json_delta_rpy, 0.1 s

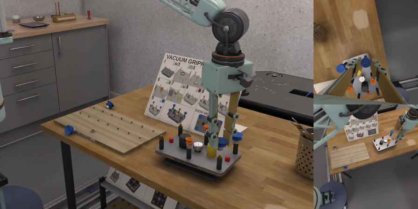R 1050 324 157, -1 0 -100, -37 -93 0, 38. Base. Camera 1532 -524 650, -61 70 -37, 75 66 0

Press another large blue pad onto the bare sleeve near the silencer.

{"arm": {"position": {"x": 0.4, "y": 0.2, "z": -3.0}, "rotation": {"roll": -0.1, "pitch": 0.0, "yaw": 0.0}, "grip": 0.16}}
